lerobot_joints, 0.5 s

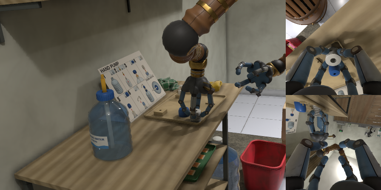R joints -64 -47 24 102 146 -48 173, 323 -60 165, 28 96 3, -76 20 62, 60, tips 0 -40 179, 40 0 179, 0 39 179, -40 0 179. L joints 49 55 -123 108 39 -75 2, 490 112 46, 10 1 -100, -25 97 -2, 42, tips 0 30 178, 32 0 178, 0 -32 178, -31 0 178. Torso joints 556. Camera -125 1329 615, 56 -76 -32, -82 -56 -10
{"right_j1.pos": -64.5, "right_j2.pos": -46.9, "right_j3.pos": 24.1, "right_j4.pos": 102.0, "right_j5.pos": 146.1, "right_j6.pos": -48.0, "right_j7.pos": 172.6, "right_grip.pos": 31, "right_thumb_x.pos": 0.0, "right_thumb_y.pos": -39.8, "right_thumb_z.pos": 178.9, "right_index_x.pos": 39.7, "right_index_y.pos": 0.0, "right_index_z.pos": 178.6, "right_middle_x.pos": 0.1, "right_middle_y.pos": 39.4, "right_middle_z.pos": 179.1, "right_ring_x.pos": -39.8, "right_ring_y.pos": -0.3, "right_ring_z.pos": 179.0, "left_j1.pos": 49.1, "left_j2.pos": 54.7, "left_j3.pos": -123.4, "left_j4.pos": 108.3, "left_j5.pos": 38.7, "left_j6.pos": -75.0, "left_j7.pos": 2.3, "left_grip.pos": 22, "left_thumb_x.pos": 0.0, "left_thumb_y.pos": 29.8, "left_thumb_z.pos": 178.2, "left_index_x.pos": 31.6, "left_index_y.pos": -0.4, "left_index_z.pos": 178.4, "left_middle_x.pos": 0.2, "left_middle_y.pos": -32.0, "left_middle_z.pos": 178.2, "left_ring_x.pos": -30.9, "left_ring_y.pos": 0.3, "left_ring_z.pos": 178.1, "t1.pos": 556.4}

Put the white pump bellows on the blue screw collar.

{"right_j1.pos": -64.5, "right_j2.pos": -46.9, "right_j3.pos": 24.1, "right_j4.pos": 102.0, "right_j5.pos": 146.1, "right_j6.pos": -48.0, "right_j7.pos": 172.6, "right_grip.pos": 30, "right_thumb_x.pos": 0.0, "right_thumb_y.pos": -39.8, "right_thumb_z.pos": 178.9, "right_index_x.pos": 40.0, "right_index_y.pos": 0.5, "right_index_z.pos": 178.7, "right_middle_x.pos": 0.2, "right_middle_y.pos": 39.0, "right_middle_z.pos": 179.0, "right_ring_x.pos": -39.9, "right_ring_y.pos": -0.2, "right_ring_z.pos": 178.7, "left_j1.pos": 49.5, "left_j2.pos": 56.1, "left_j3.pos": -122.0, "left_j4.pos": 111.7, "left_j5.pos": 40.1, "left_j6.pos": -77.5, "left_j7.pos": 2.9, "left_grip.pos": 14, "left_thumb_x.pos": 0.0, "left_thumb_y.pos": 15.9, "left_thumb_z.pos": 171.8, "left_index_x.pos": 10.3, "left_index_y.pos": -0.1, "left_index_z.pos": 167.9, "left_middle_x.pos": 0.0, "left_middle_y.pos": -10.7, "left_middle_z.pos": 167.8, "left_ring_x.pos": -9.9, "left_ring_y.pos": 0.2, "left_ring_z.pos": 167.8, "t1.pos": 556.5}
